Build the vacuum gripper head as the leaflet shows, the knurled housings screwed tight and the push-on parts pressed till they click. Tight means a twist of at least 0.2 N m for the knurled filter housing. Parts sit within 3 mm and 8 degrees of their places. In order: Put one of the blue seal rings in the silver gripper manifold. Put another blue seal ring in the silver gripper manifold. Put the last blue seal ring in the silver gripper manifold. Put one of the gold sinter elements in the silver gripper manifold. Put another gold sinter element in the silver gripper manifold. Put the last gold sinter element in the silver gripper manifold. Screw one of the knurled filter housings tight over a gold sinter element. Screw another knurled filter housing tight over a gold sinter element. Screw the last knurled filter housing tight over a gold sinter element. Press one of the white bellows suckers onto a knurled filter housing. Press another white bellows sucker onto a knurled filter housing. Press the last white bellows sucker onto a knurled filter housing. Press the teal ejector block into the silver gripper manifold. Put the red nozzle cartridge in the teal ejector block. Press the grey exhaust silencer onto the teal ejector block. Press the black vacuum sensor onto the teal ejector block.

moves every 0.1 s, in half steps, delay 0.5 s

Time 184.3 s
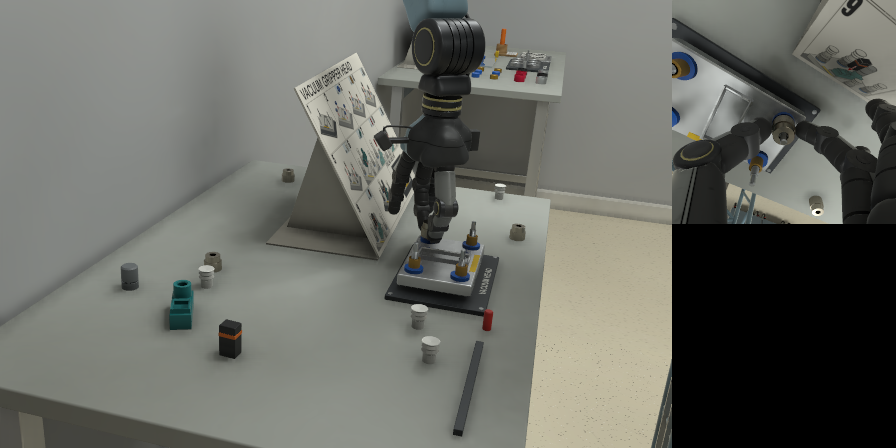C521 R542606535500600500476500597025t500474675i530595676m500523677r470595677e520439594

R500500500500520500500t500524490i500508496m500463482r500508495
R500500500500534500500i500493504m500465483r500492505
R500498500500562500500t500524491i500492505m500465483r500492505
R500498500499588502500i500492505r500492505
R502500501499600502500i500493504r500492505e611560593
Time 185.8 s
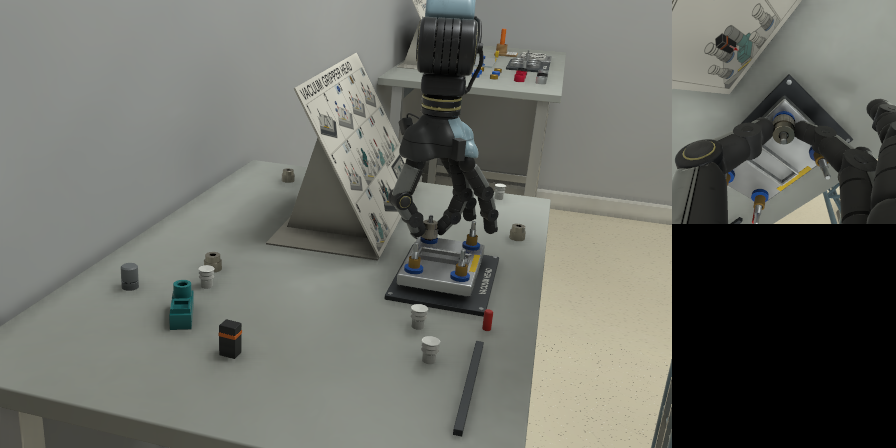C521 R542606535500600500594500533020t500477675i530595676m500520677r470595676e561463622

hold
R501500498500492500500t500512496m500481493
R501502498500484500500t500501500m500499500
R501500498500476500500t500499500m500501500
R500500500500468500500
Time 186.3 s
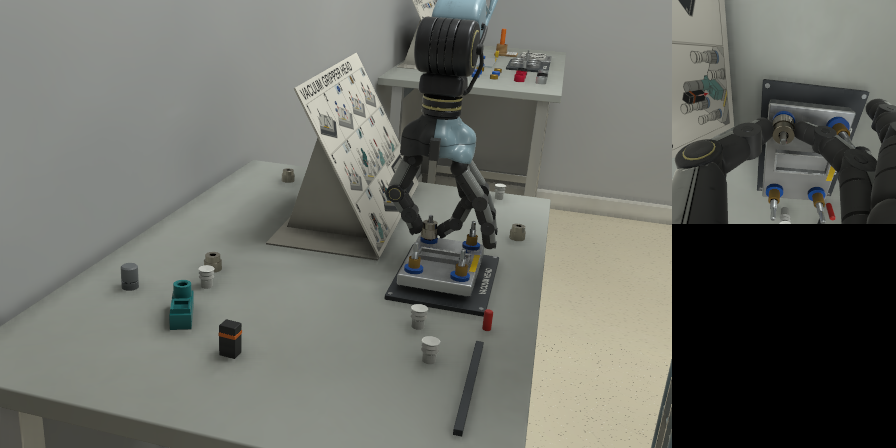C521 R542606535500600500597500478020t500477675i530595676m500520677r470595676e585480626

R500500500500444500500e437452494
R500500500500420500500t500500499i500502499m500500499r500502499
R500500500500408500500
R500500500500406500500e387424464
R500498500498406499500
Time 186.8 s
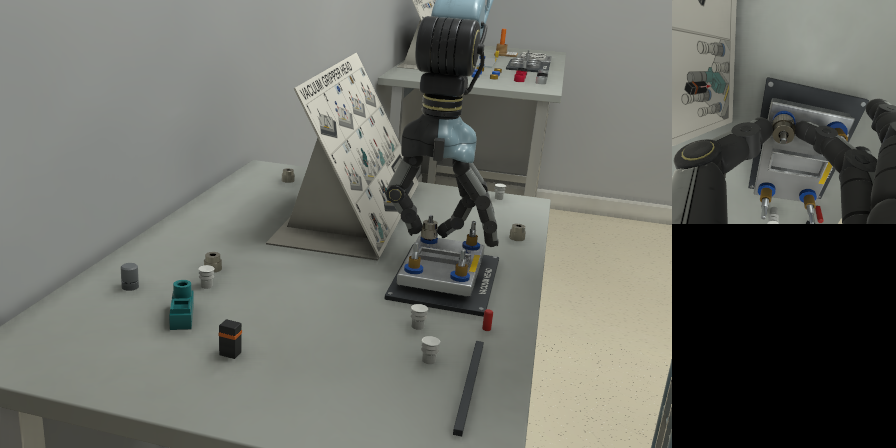C521 R542606535500600500600500490024t500475675i530595676m500522677r470595676e581477626

R499498502499406497500t500498501i500528482m500502501r500528482e389426446
R497498501501406498500t500501500i500526484m500497500r500526484
R500500500500406500500t500505499i500512492m500491498r500513492
R500500500498406499500t500508498i500494505m500488496r500492505
R499498502501410498500t500505499i500492506m500492498r500492506
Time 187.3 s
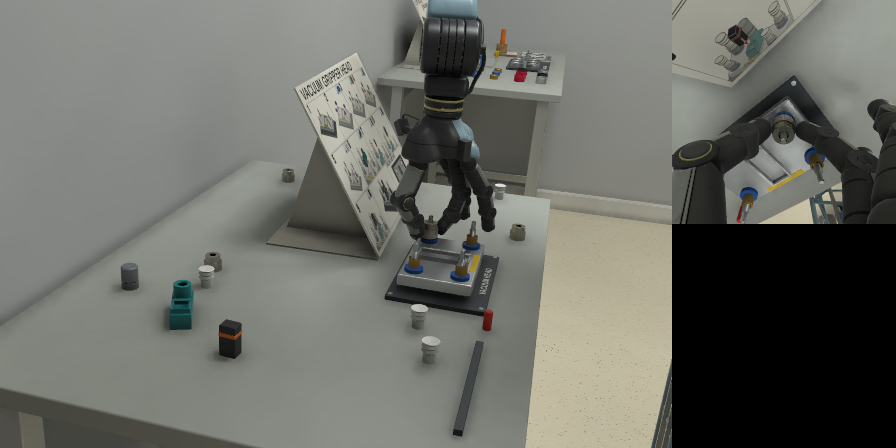C521 R542606535499600500580501560025t500474675i530596675m500523677r470596675e558461621

R498498499501428498500t500504500i500492505m500495499r500492505
R498498499501450498500t500502500i500496503m500498500r500492505
R500498500500474500500t500501500i500503498m500498500r500492505
Rt500500499i500508494m500499500r500498501
Rt500499500i500508494r500504498
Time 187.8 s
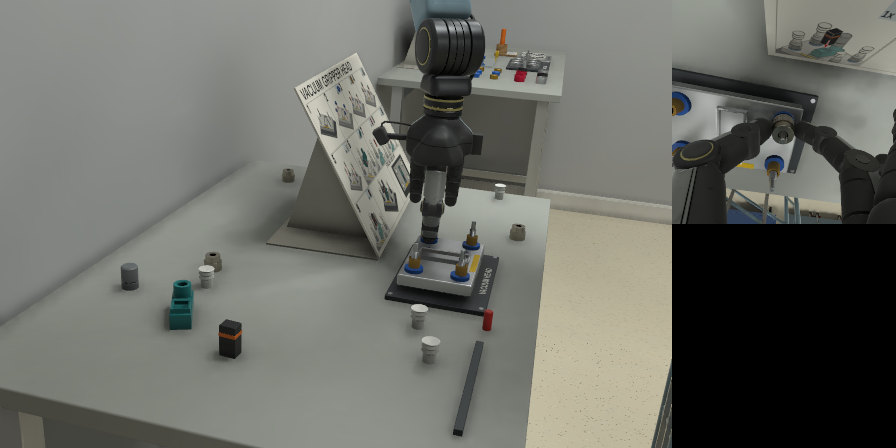C521 R542606535499600500507500600022t500475675i530615665m500520677r470613666e531445604

R500500500500500500500i500507494m500500499r500508495
Rt500502500i500508493m500497499r500509494
R500500500500504500500t500510497i500506495m500485495r500505497
R500500500500510500500t500519493i500504497m500472488r500498501e511506512
R500500500500520500500t500524490i500501500m500465482r500492505e517508521
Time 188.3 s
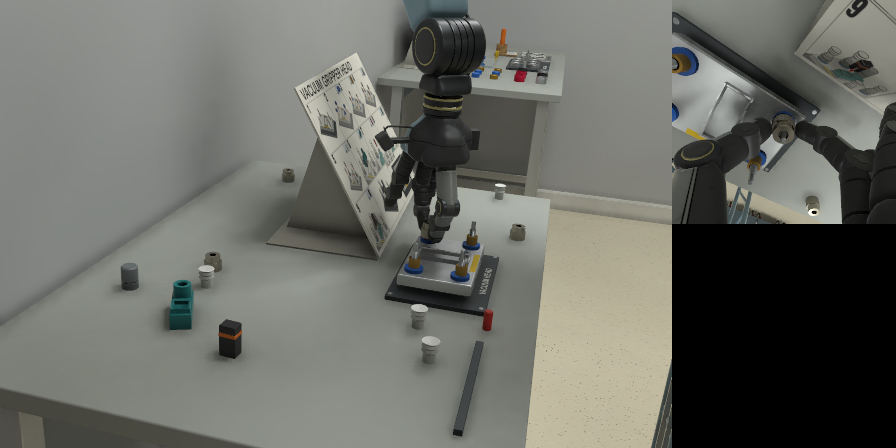C521 R542606535500600500475500597024t500475675i530611668m500522678r470605671e519439593

R500500500500532500500i500498501r500492505
R500500500498562499500t500525490i500496502m500464482r500492505e558528557
R502500501500588500500i500494504r500492505
R502500501500602500500t500524490i500492505r500492504
R502500501500604500500i500492505r500493503e622568588
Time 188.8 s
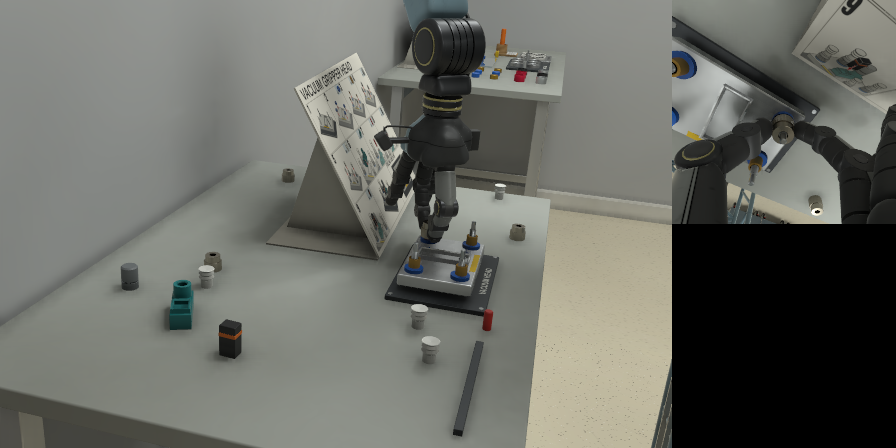C521 R542606535500600500480500598020t500476675i530613667m500520677r470612667e520439594

R501500498499604502500
R501500498499604502500i500496502r500497501
R501500498499604502500
R501500498502604501500
R501500498502602501500i500498501r500499501e629594525
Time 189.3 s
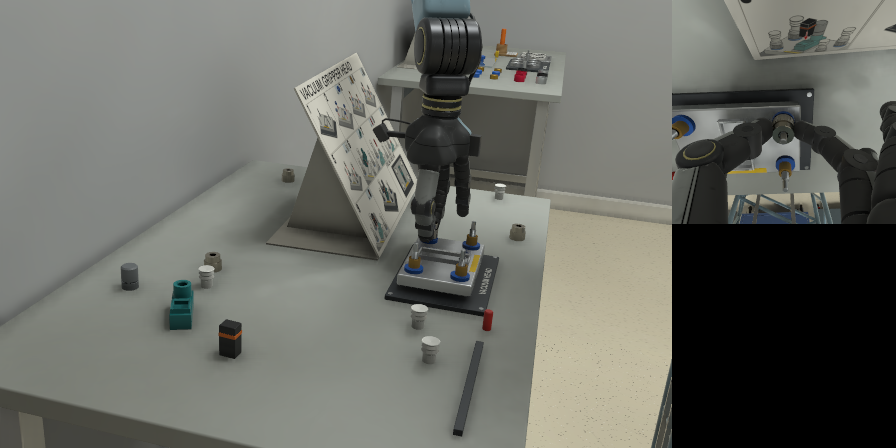C521 R542606535501600500546500589019t500477675i530605672m500520677r470599674e536448608

R501500498499596502500
R501500498499562502500
hold
R498500499502502501500
hold
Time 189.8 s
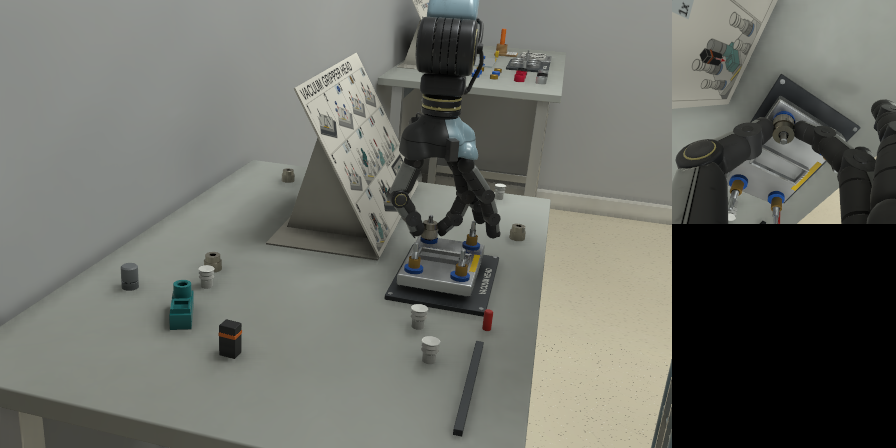C521 R542606535501600500599499515019t500477675i530600674m500520677r470595676e569468624

R501500498
R501500498500496500500t500518492i500499500m500472487
R501502498500490500500t500506498m500490497
R501502498500484500500t500499500i500501500m500500501
R500500500500478500500i500501500m500501500
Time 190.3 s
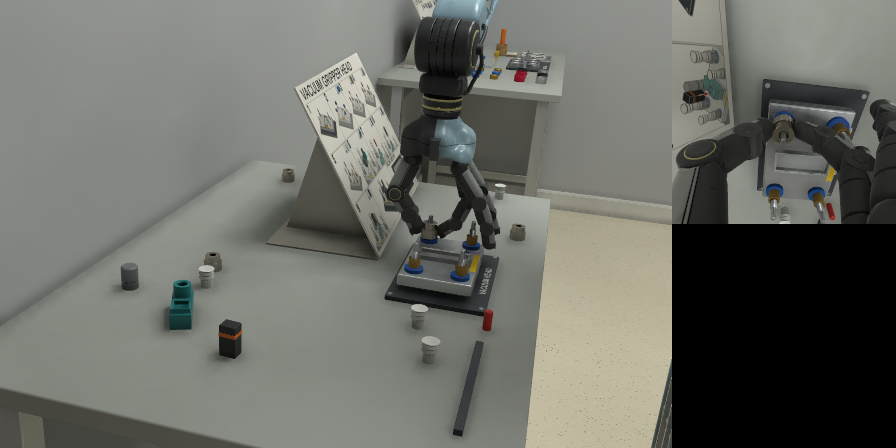C521 R542606535500600500597500477019t500477675i530599675m500520677r470594676e586480626

R500500500500468500500
R500500500500444500500t500500499m500500499
R500500500500420500500t500499500m500501500e406432486
R500500500500408500500m500501500
R500500500500406500500
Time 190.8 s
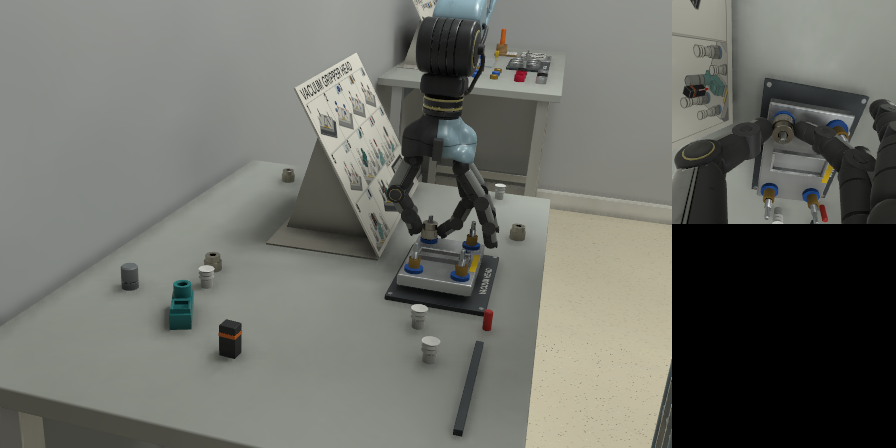C521 R542606535500600500599500485023t500475675i530599675m500521678r470594676e584479626

R499498502500406500500e385422456
R499498502499406497500e389428446
R499498502499406497500
R500498500501406498500
R498500499500406500500
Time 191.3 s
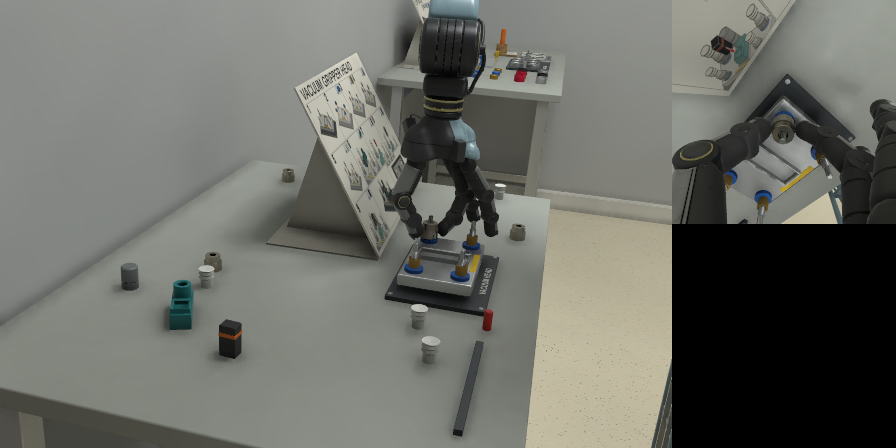C521 R542606535499600500589501546026t500474675i530599675m500523677r470594676e564465623

R498500499500410500500
R499498502501428498500t500501500
R500498500501450498500
R500500500501474498500
hold
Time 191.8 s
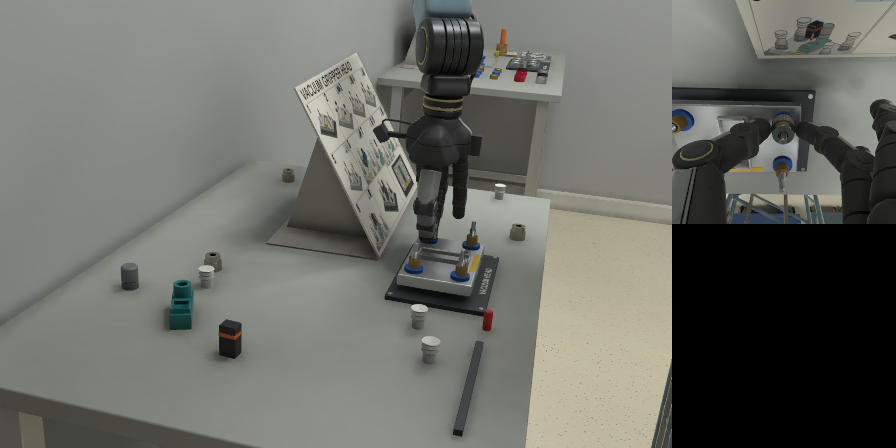C521 R542606535499600500523500597026t500474675i530599675m500523677r470594676e536448608

hold
R500498500500504500500t500499501i500526482m500500501r500530480
R500498500500510500500m500497501
R500500500500520500500m500496500
R500502500500534500500m500495500
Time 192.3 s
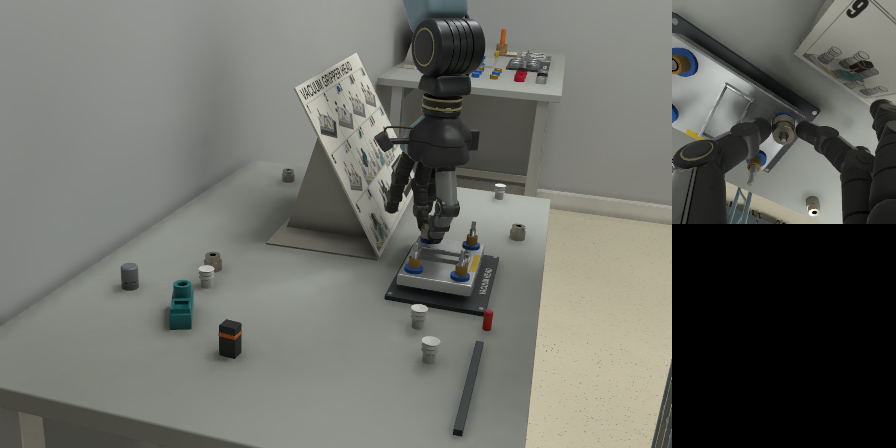C521 R542606535500600500475500597026t500474675i530599675m500523677r470594677e520439593

R501502498500562500500t500506498m500492497r500502499e562532565
R503500499499588502500t500516494i500497502m500478490r500498502
R504500501499602502500t500524490i500493506m500465482r500494505
R504500498499604502500t500525489i500490508m500462480r500493506
R502500497500604500500t500525489i500493506r500492506
